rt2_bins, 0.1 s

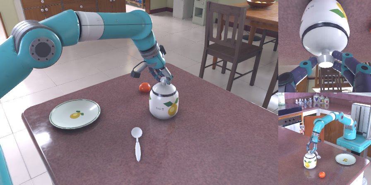R 690 6 140, 47 0 -88, 0 100 0, 21, tips 0 -18 122, 10 18 123, -10 17 123. Camera 219 -510 513, 49 70 -52, 81 -59 -2

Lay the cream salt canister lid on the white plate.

0 128 128 129 128 128 128 241 128 130 126 128 126 127 128 126 127
